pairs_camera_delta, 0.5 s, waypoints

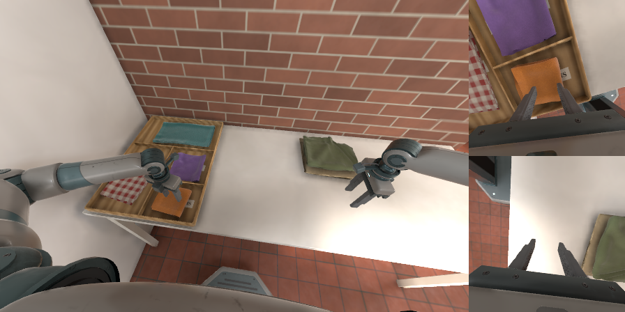R 465 160 668, 0 64 77, 14 -76 63, 60. L -276 179 757, -3 62 78, 94 28 -19, 54. Base. Head 8 50. Camera 1577, 0 -64 -77

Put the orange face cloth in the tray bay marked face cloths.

R: position x=+0 y=+0 z=+0 rotation rx=+0.0 ry=-0.1 rz=+0.1 | L: position x=+32 y=+15 z=+16 rotation rx=+1.3 ry=-8.6 rz=-0.2 grip=-3 | base forward=+0 left=+0 turn_left=+0.0
